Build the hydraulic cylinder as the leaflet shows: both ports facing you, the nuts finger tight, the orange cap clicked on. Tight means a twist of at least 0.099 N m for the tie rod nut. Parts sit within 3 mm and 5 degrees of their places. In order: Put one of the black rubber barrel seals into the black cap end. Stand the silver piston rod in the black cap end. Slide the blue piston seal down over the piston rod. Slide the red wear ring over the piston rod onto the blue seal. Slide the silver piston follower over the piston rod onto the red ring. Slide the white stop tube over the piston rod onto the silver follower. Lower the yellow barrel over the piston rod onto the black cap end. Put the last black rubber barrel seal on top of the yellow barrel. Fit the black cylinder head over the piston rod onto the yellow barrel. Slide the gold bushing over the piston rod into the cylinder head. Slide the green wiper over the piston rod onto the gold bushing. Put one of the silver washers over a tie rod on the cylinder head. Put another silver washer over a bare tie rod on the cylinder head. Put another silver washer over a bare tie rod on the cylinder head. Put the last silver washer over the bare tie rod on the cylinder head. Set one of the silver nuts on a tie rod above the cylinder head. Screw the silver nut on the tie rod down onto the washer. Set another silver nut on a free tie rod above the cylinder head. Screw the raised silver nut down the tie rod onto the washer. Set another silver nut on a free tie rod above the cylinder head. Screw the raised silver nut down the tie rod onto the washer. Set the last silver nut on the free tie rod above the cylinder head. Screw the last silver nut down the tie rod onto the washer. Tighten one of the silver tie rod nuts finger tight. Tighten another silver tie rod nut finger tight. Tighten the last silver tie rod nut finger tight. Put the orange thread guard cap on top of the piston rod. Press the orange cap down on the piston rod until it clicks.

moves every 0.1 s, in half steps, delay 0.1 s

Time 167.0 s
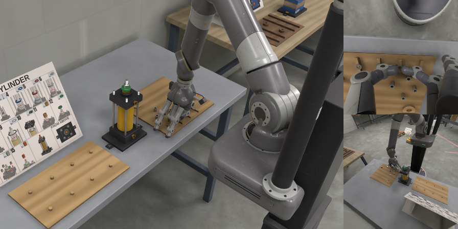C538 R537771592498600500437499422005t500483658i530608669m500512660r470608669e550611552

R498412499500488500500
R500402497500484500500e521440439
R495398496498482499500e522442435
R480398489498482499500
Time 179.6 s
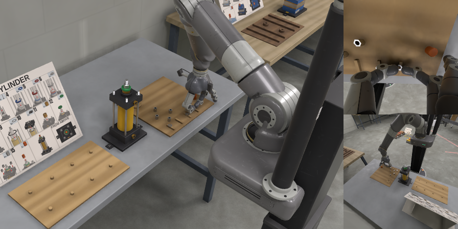C538 R553773614502600500563499578005t500483658i530610668m500511659r470610667e532629552

R500458500500486500500i500493504m500497499e504472483
R500432500500470500500i500495503r500494503e513452474
R500412497499454502500e527434470
R500400497500444500500
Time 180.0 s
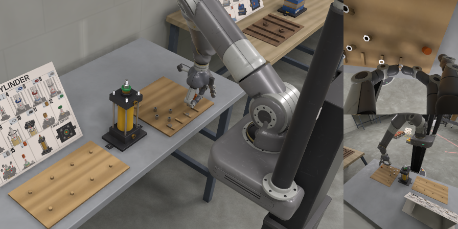C538 R553764614502600501553498585004t500484658i530602673m500511660r470602672e533622548

R495398496498440499500
R485404490498438499500
R474414484498438499500
R464426478497438497500
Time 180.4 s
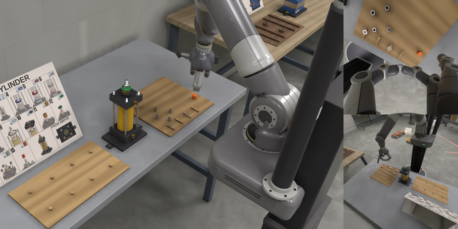C538 R551741613501600502510498600004t500484658i530601674m500512660r470600673e542605539

R451436471497438497500
R440446467498438499500
R435454460497438500500
R431458458498438499500
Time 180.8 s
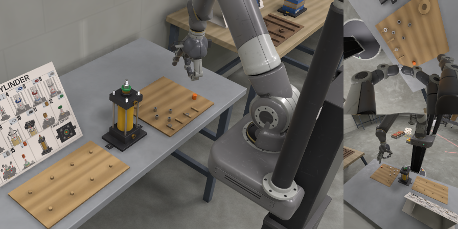C538 R541727607501600502462498592004t500484658i530601674m500512660r470600673e548595529

R428462455498440499500
R427462454498440499500
R426462455498438499500
R427460457497438500500
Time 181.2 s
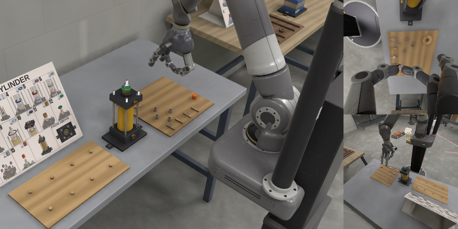C538 R525718596500600502423499564004t500484658i530601674m500512660r470600673e551590520

R427460457497440500500
R429460458500440500500e502492476
R427462457500438500500e498494478
R427462457500438500500
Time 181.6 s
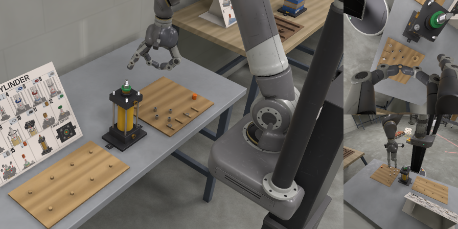C538 R509709586500600501402500521004t500484658i530601674m500512660r470600673e553587515

R430462459500440500500
R431462458498440499500
R428462455498440499500
R430470456500440500500
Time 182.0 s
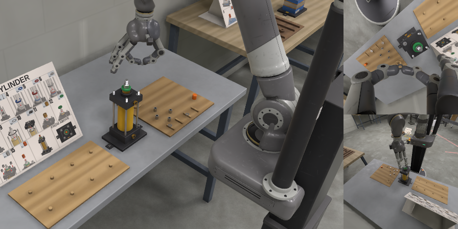C538 R494700577500600501404500473004t500484658i530601674m500512660r470600673e553586512

R436480461499440502500
R444496468499438502500
R451514471500440500500
R462538477500440500500
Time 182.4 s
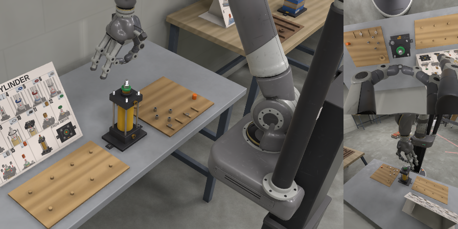C538 R479695568499600501428500431004t500484658i530601674m500512660r470600673e550587511

R473560483500440500500
R486582492500444500500
R496590499499450502500
R502574501500462503500e478520518
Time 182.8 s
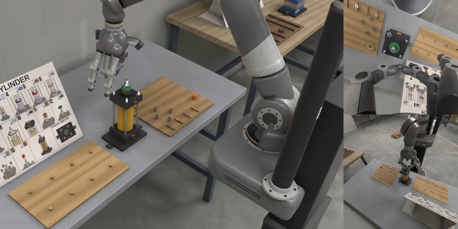C538 R473708564500600500466500406004t500484658i530601674m500512660r470600673e544592515

R502548501500474503500
R501524498502486501500
R500510500
hold
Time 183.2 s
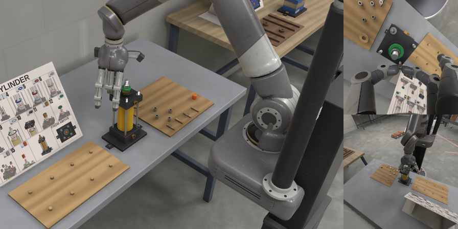C538 R473720564499600500488500401004t500484658i530601674m500512660r470600673e540595518

R500500500
hold
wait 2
R500504500
R499506502
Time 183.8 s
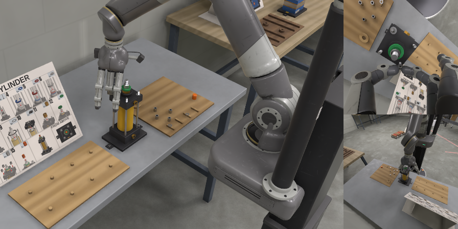C538 R473721564499600501488501401004t500484658i530601674m500512660r470600673e540595518

R499508502
R499508502
R500510500
R500510500
